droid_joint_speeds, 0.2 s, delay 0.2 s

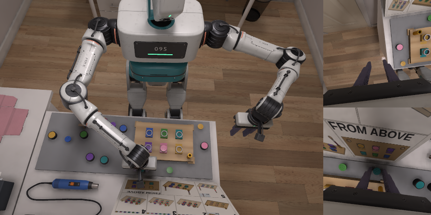R joints 92 14 -105 68 97 -78 57, 549 -78 28, 0 0 -100, -7 -100 0, 40. L joints 86 70 -76 110 92 -100 36, 415 350 131, 0 0 -100, -6 -100 0, 45. Torso joints 299. Base. Camera 706 -35 989, -43 5 -90, 2 100 5

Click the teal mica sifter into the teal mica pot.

[0.00, 0.00, 0.00, 0.00, 0.00, 0.00, -0.01, 0.76, 0.00, 0.00, 0.00, 0.00, 0.00, 0.00, 0.00, 0.65, 0.000, 0.000, 0.000, 0.00]
